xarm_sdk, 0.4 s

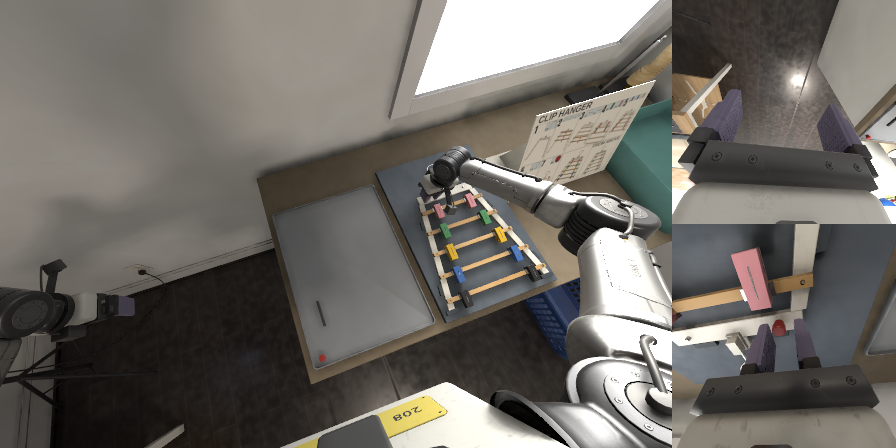R 491 -435 64, 0 0 -100, -2 100 0, 26. L 386 471 211, 0 0 -100, 0 -100 0, 94. Base. Head -18 69. Camera 213 -18 801, 35 -11 -93, -31 -95 0
right.set_servo_cartesian([490.6, -435.4, 64.0, 179.8, -0.1, -179.1])
right.set_gripper_position(238)
left.set_servo_cartesian([386.4, 471.0, 210.9, 180.0, 0.0, 0.0])
left.set_gripper_position(850)
base.move(0.0, 0.0, 0.0)
head.move(-18.0, 68.7)

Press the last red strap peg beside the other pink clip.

right.set_servo_cartesian([435.5, -359.6, 71.1, 179.7, -0.2, -179.1])
right.set_gripper_position(280)
left.set_servo_cartesian([386.1, 471.4, 210.9, 180.0, 0.0, 0.0])
base.move(0.0, -0.1, 0.0)
